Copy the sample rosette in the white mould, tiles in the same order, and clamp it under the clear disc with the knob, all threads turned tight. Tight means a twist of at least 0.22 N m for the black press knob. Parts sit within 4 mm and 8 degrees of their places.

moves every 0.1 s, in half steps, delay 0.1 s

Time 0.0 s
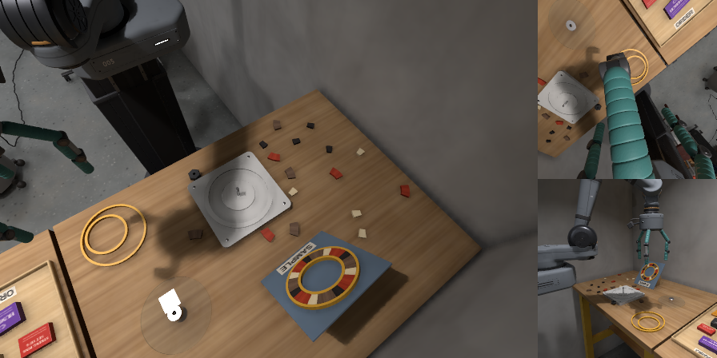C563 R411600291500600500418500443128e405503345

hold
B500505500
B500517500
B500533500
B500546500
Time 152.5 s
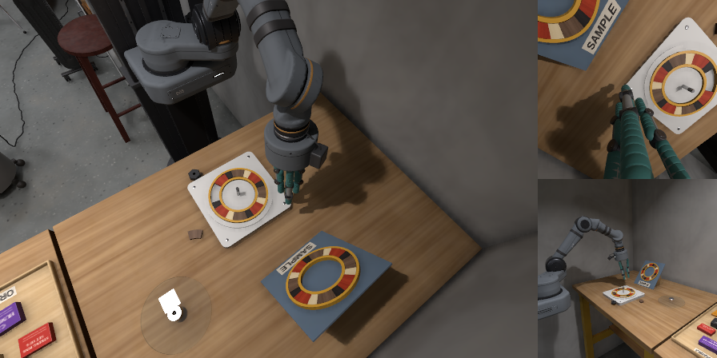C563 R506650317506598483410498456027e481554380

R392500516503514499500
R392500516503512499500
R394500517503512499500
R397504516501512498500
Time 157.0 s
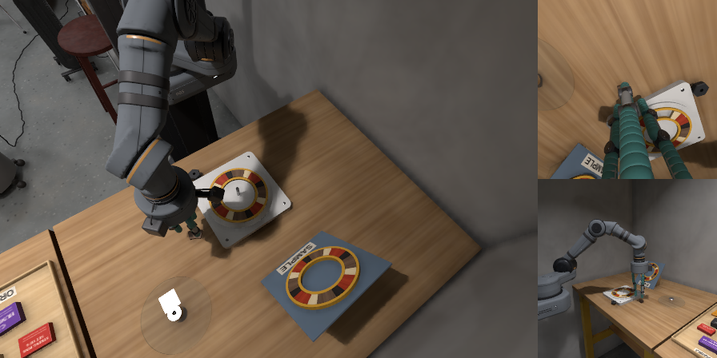C563 R452660296499600500432500573037e457565350

R498520495500514500500
R500510500
hold
hold
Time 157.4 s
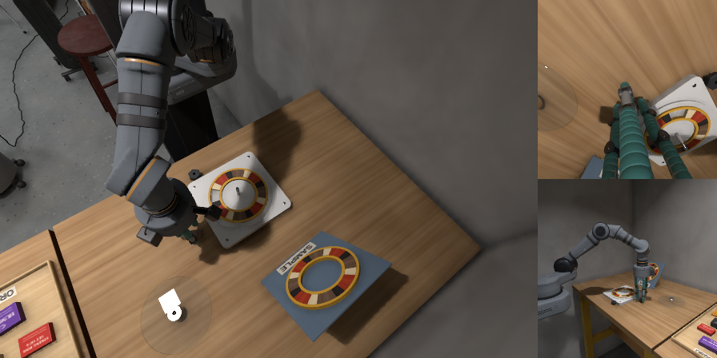C563 R452664295500600500439500580037e457567348

hold
R499508502
R499516502
R498518499
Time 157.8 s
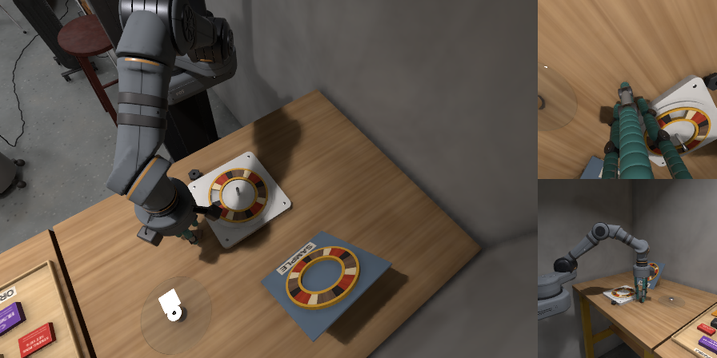C563 R452665295500600500439500579037e457567348

R500514500
R500508500
hold
hold
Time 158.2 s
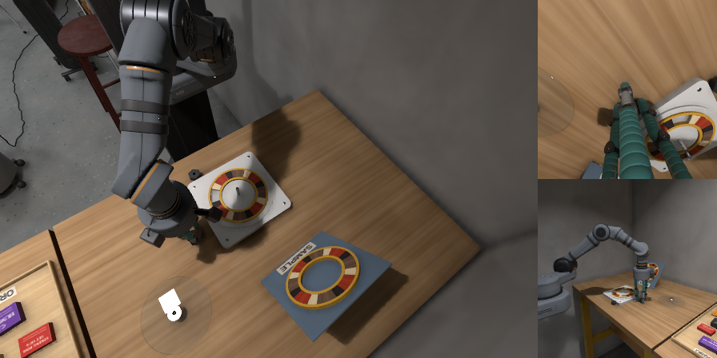C563 R451668295500600500439500579037e457568347

R500500500498500499487
hold
hold
hold
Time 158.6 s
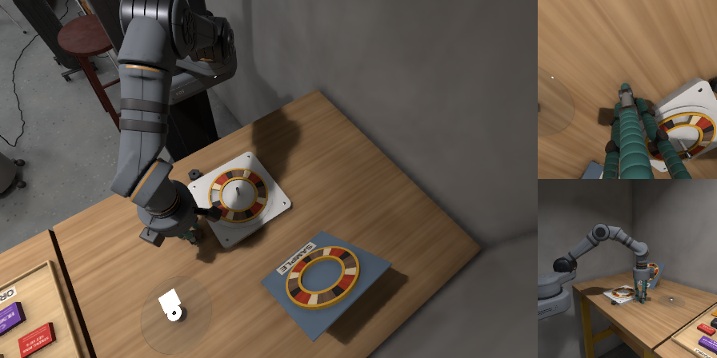C563 R451668295500600499439501579027e457568348

R500502500502500501494
hold
hold
hold
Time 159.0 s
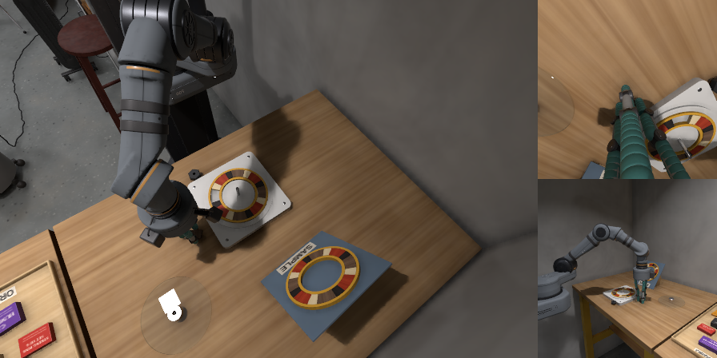C563 R451668295500600500439500579026e457568348

R500488500
R499476502500496500500
R503468506499476497500
R509468514497456496500
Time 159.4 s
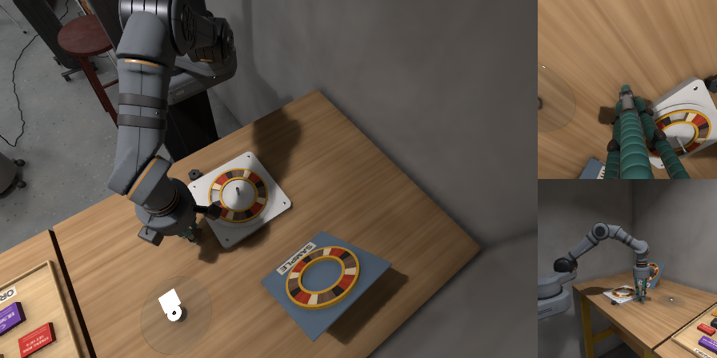C563 R452663295501600499433501574026e456565349

R514476521497446496500
R516482526497444496500e507486531
R518488530496444498500e510486532
R519492533496444498500
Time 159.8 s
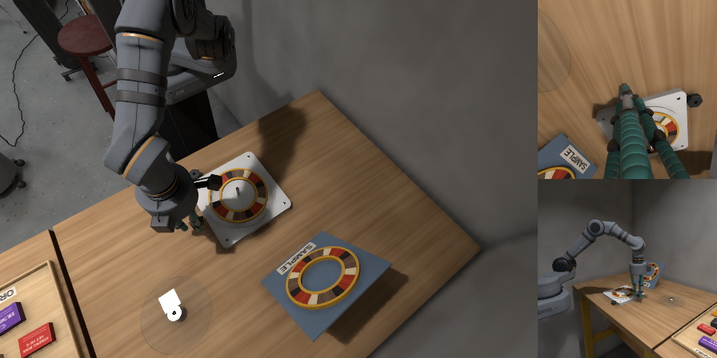C563 R455659301504600497409505541026e458561356

R520498531496444498500
R518500530495444497500
R519500533495442497500
R519500533494444499500
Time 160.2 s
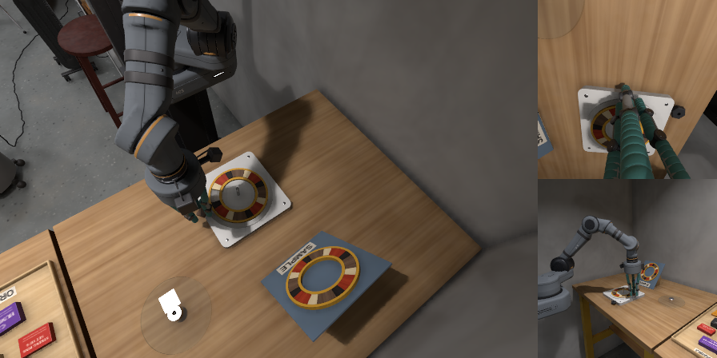C563 R459659308507600495400507498026e459557363

R520500531494444499500
R520500531494444499500
R517500532494446499500
R517500529494448499500
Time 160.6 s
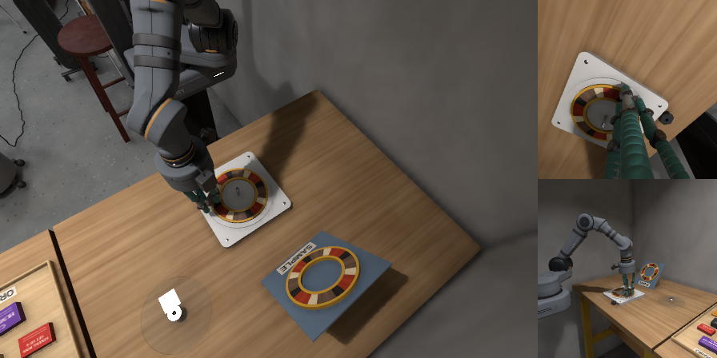C563 R463659315510599493410506457026e461554369

R512504520496462500500
R505508507497478501500
R502508501500490500500
hold
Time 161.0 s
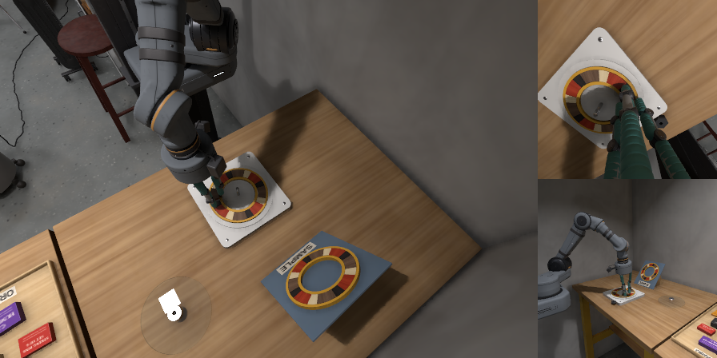C563 R465660317511599493420505440026e461553371

R500500500
hold
hold
R499504502500502500500
R501506503
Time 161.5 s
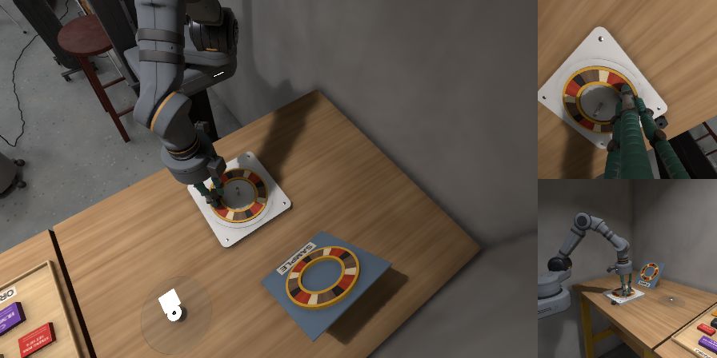C563 R465660317512599493420505440026e461553371

R501506503500502500500
R499506502
R495504502500506500500
R494502503501510503500
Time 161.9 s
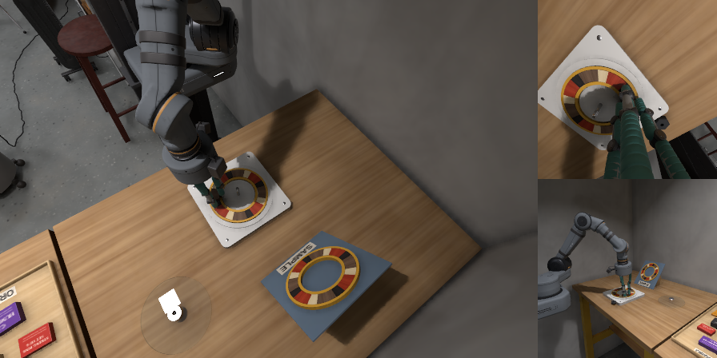C563 R465662318511599493419505441026e461554371

R496502503505506507500
R502504501508500511500
R504506497509498514500
R504506497508496511500
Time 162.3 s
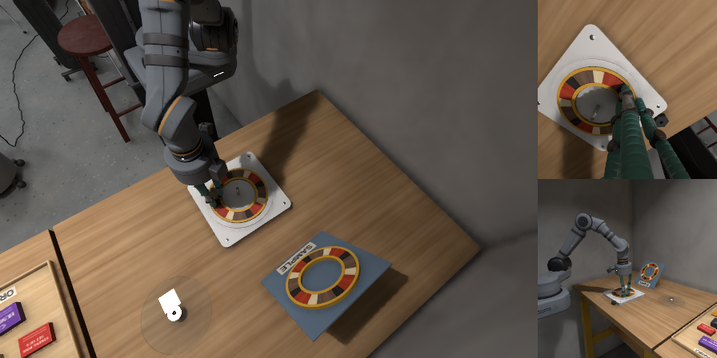C563 R465662318505600496417502444026e463555368

hold
hold
hold
R500500500500500500515
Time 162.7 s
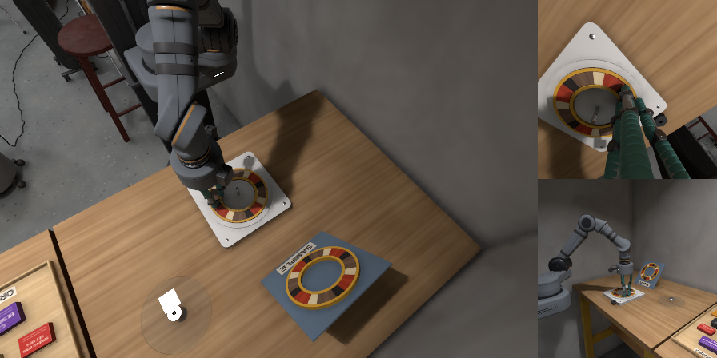C563 R465663318502600499418501443026e464555367

R501500498500500500507
hold
R500500500
R500496500
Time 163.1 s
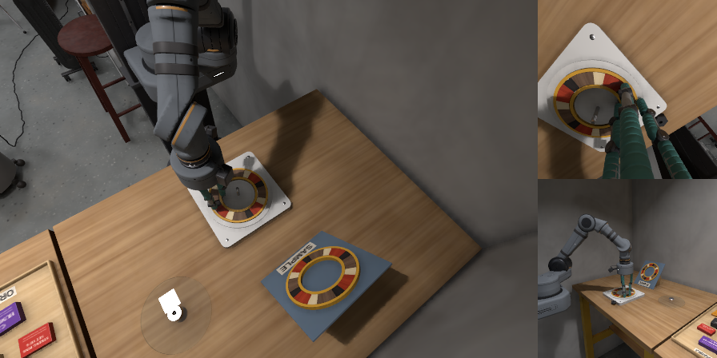C563 R465663318502600499418501443034e464555367

R500488500
R500478500
R500468500
R500470500
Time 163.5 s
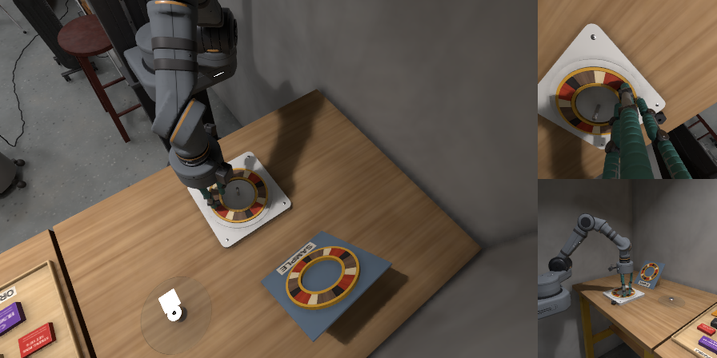C563 R465659318502600499418501443034e464554369

R500484500
hold
hold
B500499500
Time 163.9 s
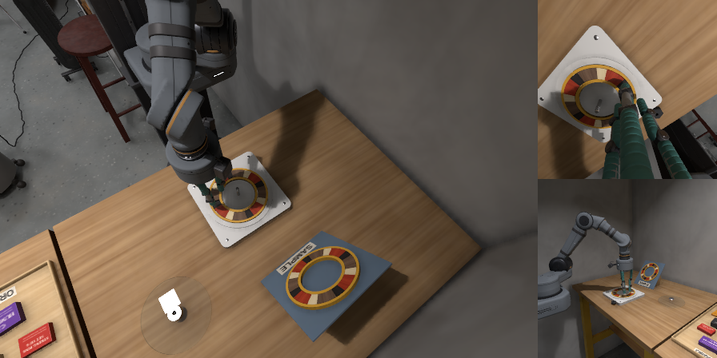C563 R465656318502600499418501443034e464553370

B500490500
B500475500
B499462500
B499457500
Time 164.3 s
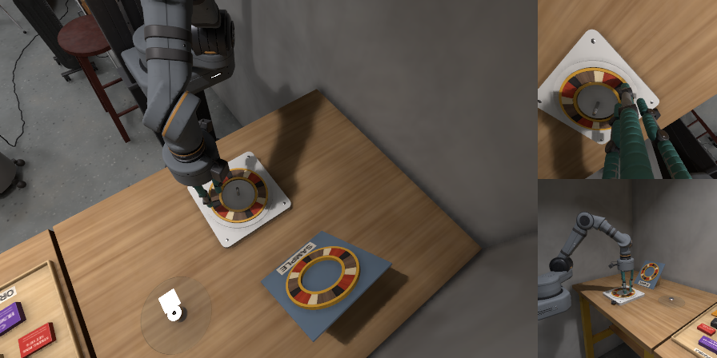C563 R460656314501600499418500443034e456553365

B500463500
B500477500
R505500503
hold
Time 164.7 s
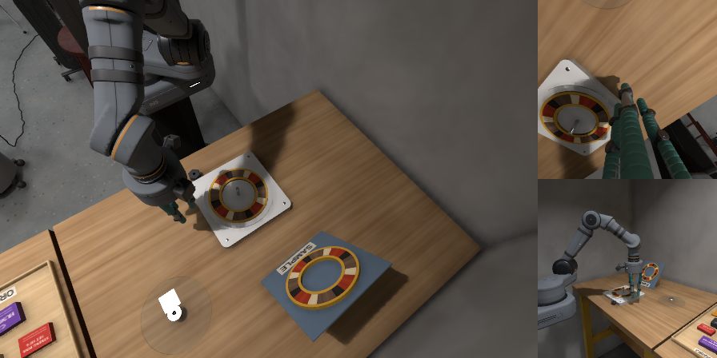C563 R447656306502600500418502443034e447553358

hold
hold
hold
hold
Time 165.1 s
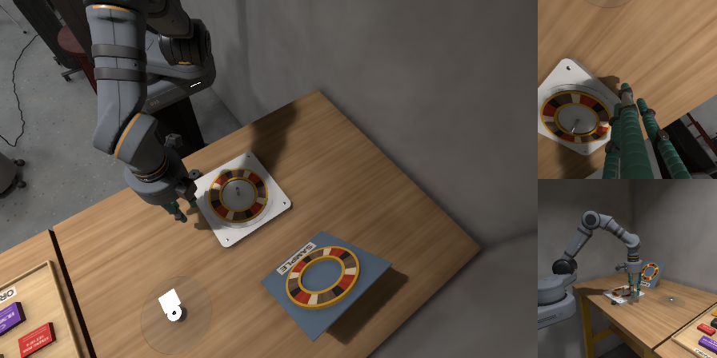C563 R448656307502600499418501443034e447553358

hold
hold
hold
R500500487500492500500
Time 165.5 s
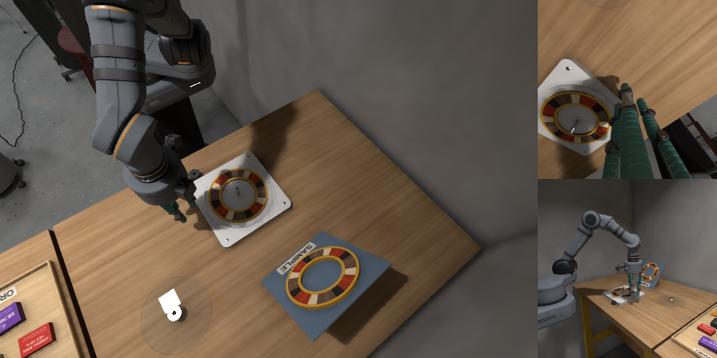C563 R448656307502600499418501443034e447553358

R500500469500482500513
R502502449500472500500
R501502433499464502500
R501500415499454502500
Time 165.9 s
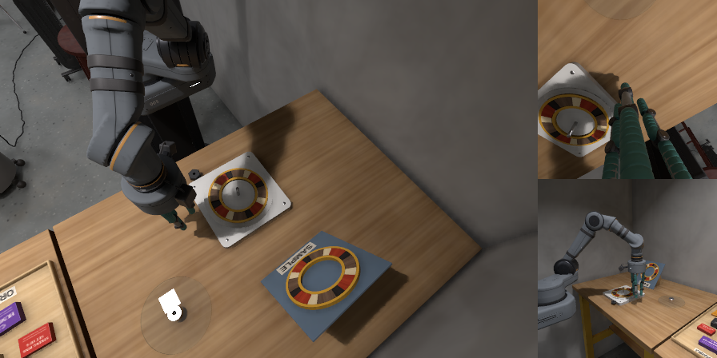C563 R449656298502600500428501430040e447556349

R501500403500446500500
R499502398500444500500
R500500396498442499500
R504500396496444498500
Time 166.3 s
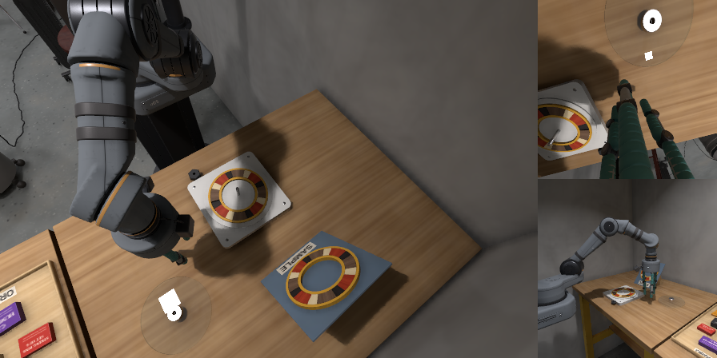C563 R449656277500600501462501408047e445565330

R502502400496446498500
R501502411497450501500
R500502421498456499500
R501512442498466499500
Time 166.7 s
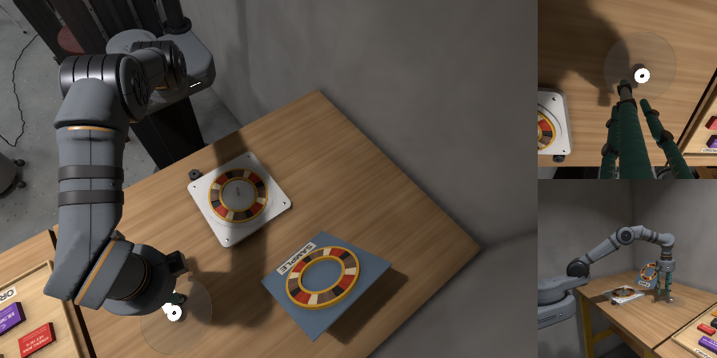C563 R449656257499600501501501400047e441578312

R500522462496474498500
R504522479496482498500
R502518492498492499500
R499510497
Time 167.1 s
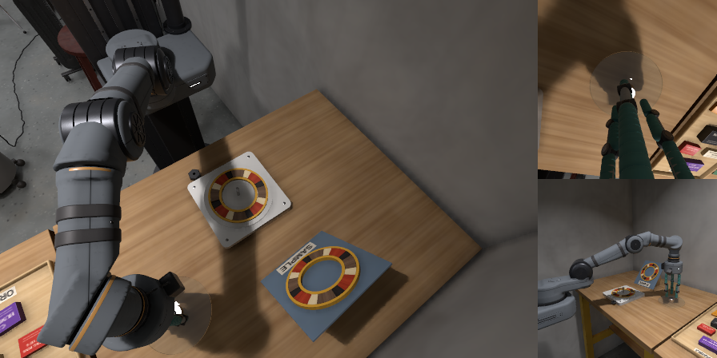C563 R449661250500600500519501402047e439584308

hold
hold
R502508501
R499518502
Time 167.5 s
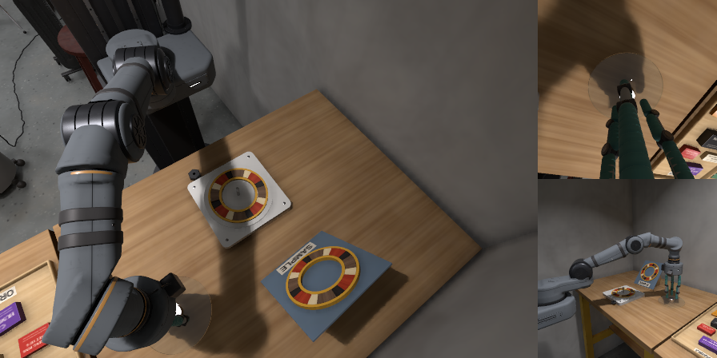C563 R449662250500600500519500402047e440584308

R499520502
R502516501
R500512500
R498510499
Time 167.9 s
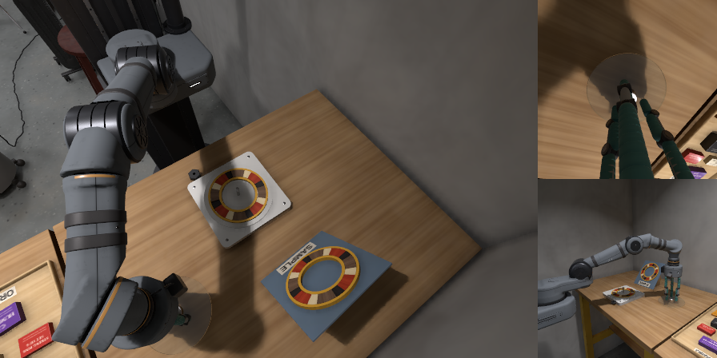C563 R449666250500600500519500402047e440585308

R498506499
hold
hold
hold
R500500500500498500476
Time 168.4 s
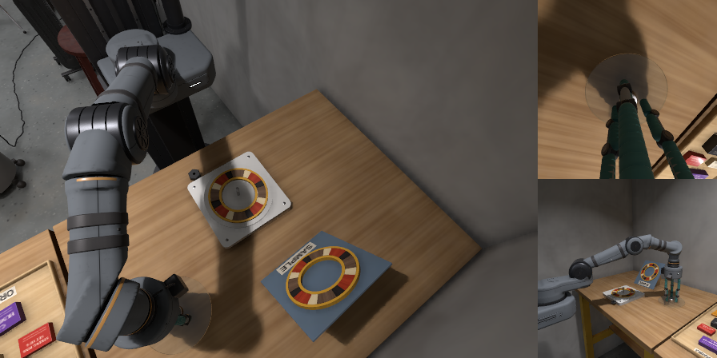C563 R449667250500600500518500402047e440585308

hold
hold
hold
hold
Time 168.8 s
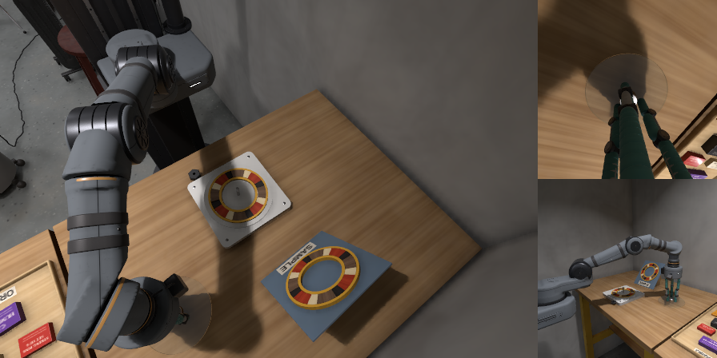C563 R449667250500600500519500402031e440585308

hold
R500500500
R500500500500500500490
hold
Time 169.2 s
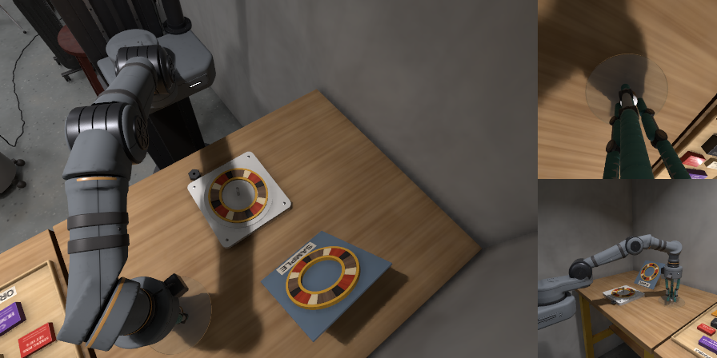C563 R449667250500600500519500402030e440585308

hold
hold
hold
R500486500
R501468503
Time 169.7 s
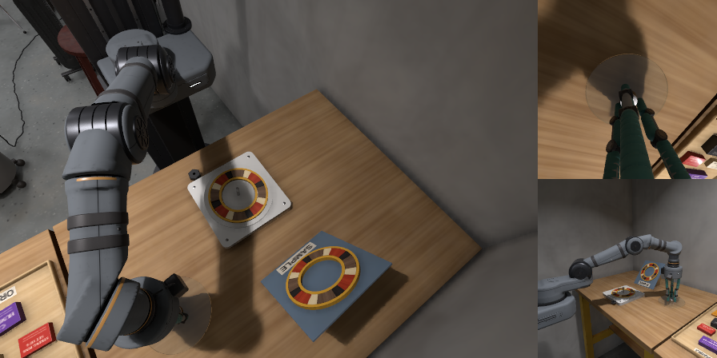C563 R449666250500600500519500402030e440585308

R506448514501492498500
R514438530501484498500
R525442556502476496500e516436551
R535454581502470496500e527428570
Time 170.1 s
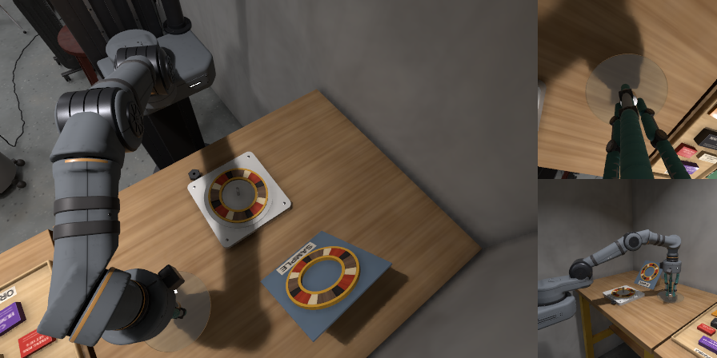C563 R451655254501600500527500404030e441574314

R541470595502468496500
R542484601504468497500
R542494601504468497500
R543498599504468497500
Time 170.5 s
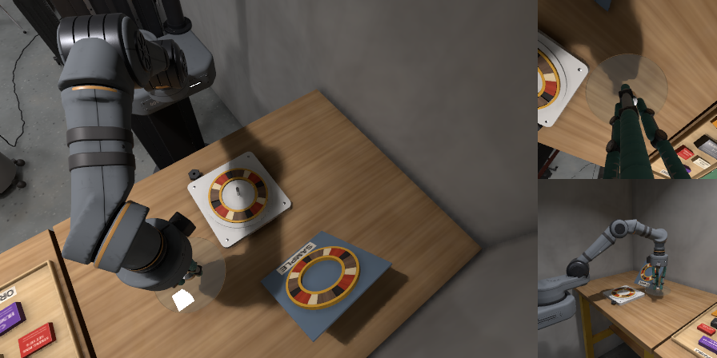C563 R460650275505600501549499413030e447560332

R543498599502468496500
R541498598503470495500
R541500598503470495500
R541500594502470496500
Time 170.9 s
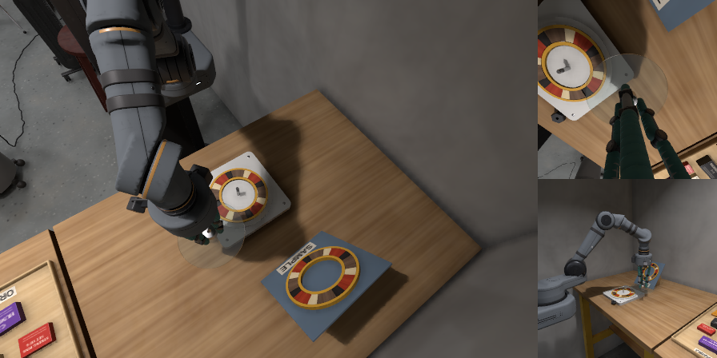C563 R469650296508600503568497427030e451551348

R539500586502472496500
R531498575502476496500
R525498560502480496500
R519500546501486498500
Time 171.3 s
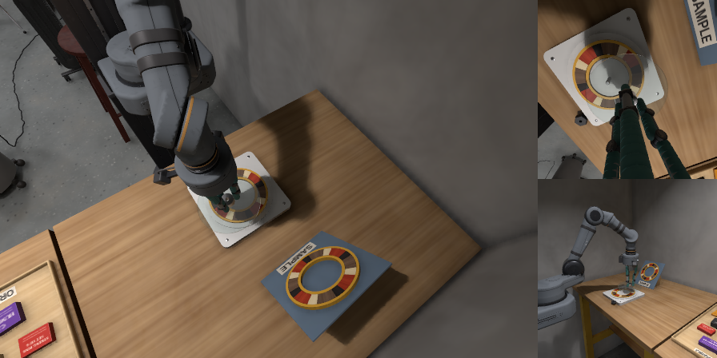C563 R477650314510599504582494442030e453547360

R515500532501490498500
R510498521501494498500
R503498511
hold
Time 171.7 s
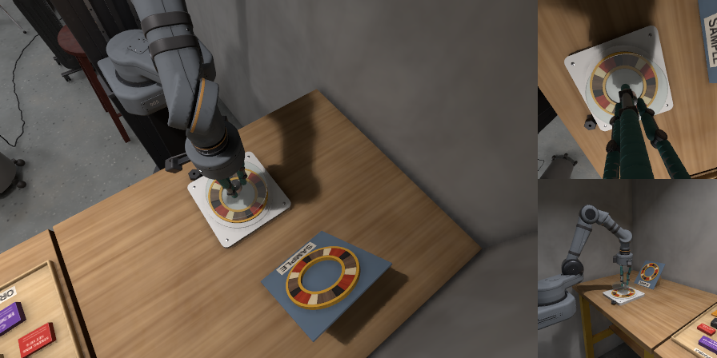C563 R480650321511599505585493448030e454546364

hold
R500500500
R500504500500498500500
R498508499
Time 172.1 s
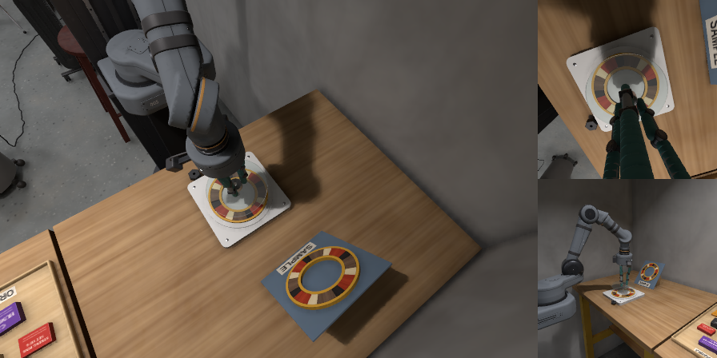C563 R480650321511599506585494448030e454546363

R498508499
R500506500
R503504504
R506504505
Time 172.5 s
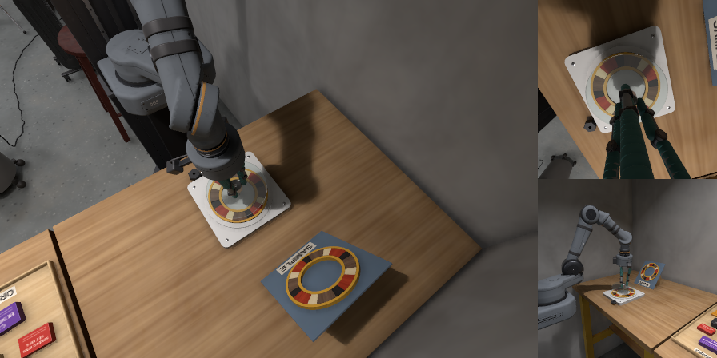C563 R479652321511599506586494449030e454546363

R505504503498500504500e514504507
R503504499496500507500
R498506499496500507500
R495508497
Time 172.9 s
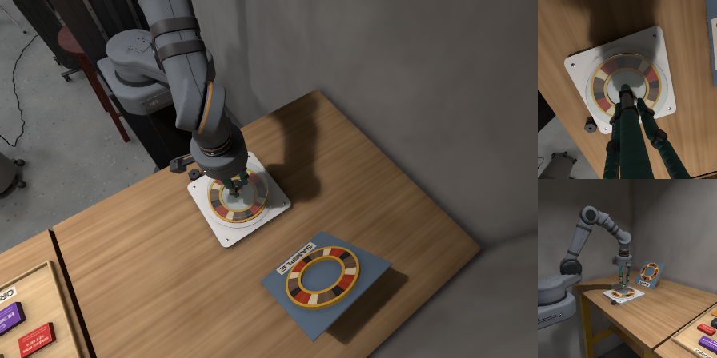C563 R480653321507600504586496449030e457547364

R495508497499500502500
R496508498
R496508498
R496510498499500502500
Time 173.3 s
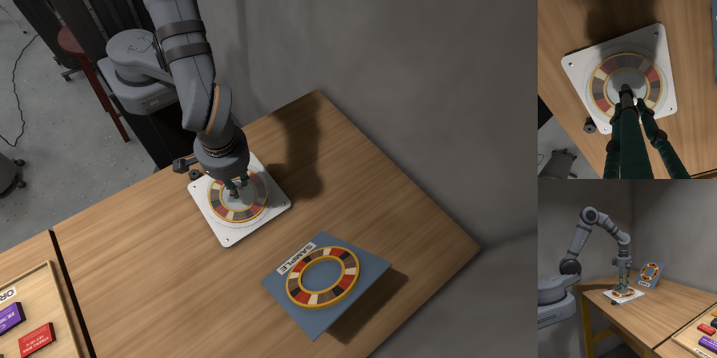C563 R480655321506600503586496449030e457547363

R498510499498500504500
R498510499497500505500
R500510500496500507500
R500510500496500507500
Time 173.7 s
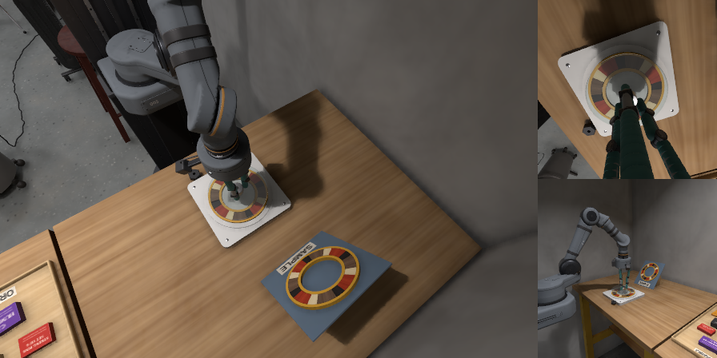C563 R480658321503600502586499449030e459548363

R500508500497500505500
R500508500
R500508500
R500508500
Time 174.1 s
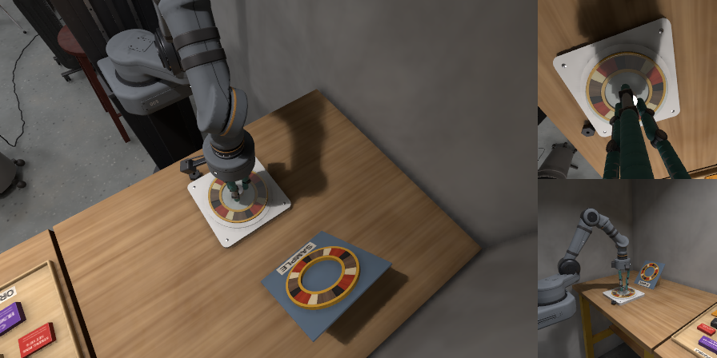C563 R480660321500600500586500449030e461549363

R500506500
hold
hold
R500500500500500500514
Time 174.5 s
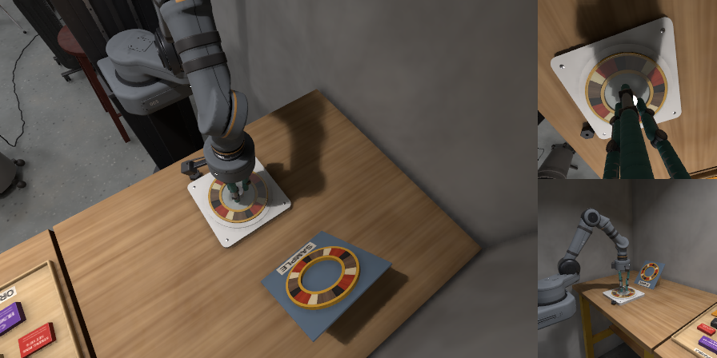C563 R480661321500600500586500449030e461549363

hold
hold
hold
hold
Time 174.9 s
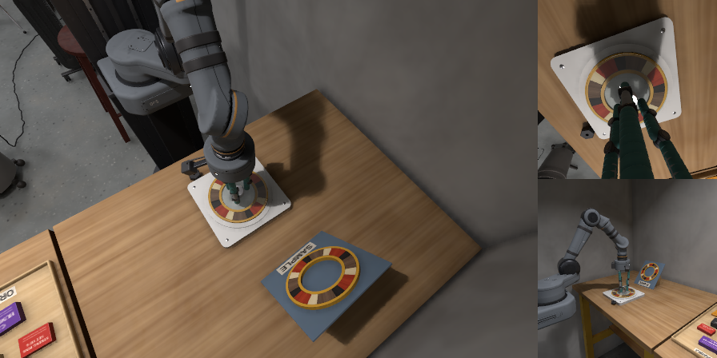C563 R480661321500600500586500449044e461549363

hold
R500498500
R500486500
R499472502500500500496
R490458506500502500500
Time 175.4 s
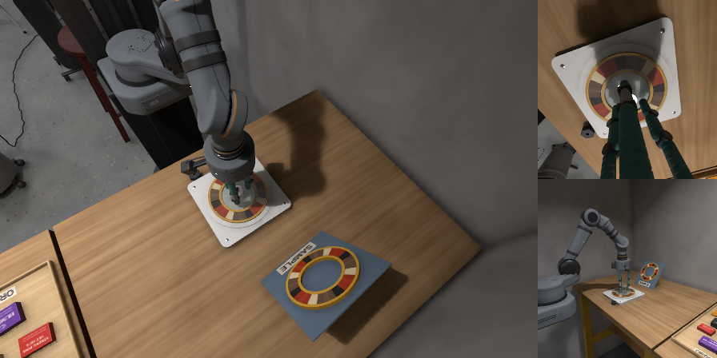C563 R480658321500600500586500449044e460548364

R475452514
R445468528500504500500
R419490539
R407500544502504501500
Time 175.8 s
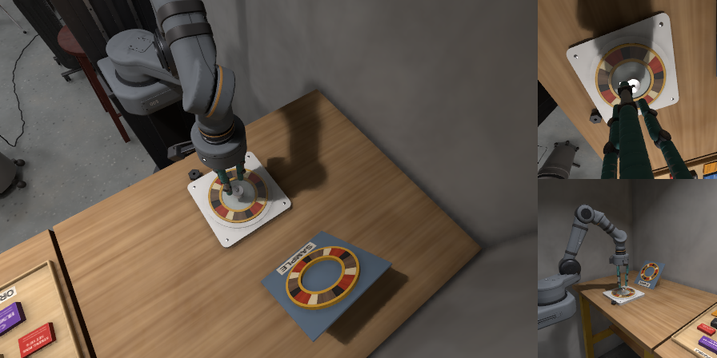C563 R472651326501600499585499447040e452543373

R409502545502506501500
R421514540
R436526532501504503500
R458536521
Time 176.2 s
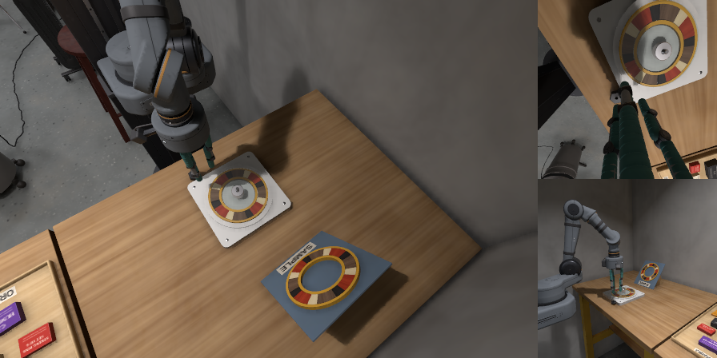C563 R453653335501600499583498444040e446541380

R478540511e506506480
R491532504e511508479
R496522503501502503500e508506484
R499510502
